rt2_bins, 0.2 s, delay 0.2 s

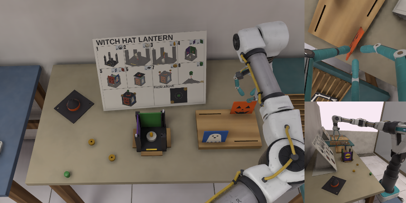R 627 -570 142, 0 0 -100, 100 1 0, 24, tips 0 -18 200, 16 9 199, -16 10 199. Base. Camera 8 -271 1048, 55 4 -83, 1 -100 -4

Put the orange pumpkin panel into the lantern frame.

0 127 129 116 127 130 128 211 128 128 128 128 128 128 128 128 128 128 128 128
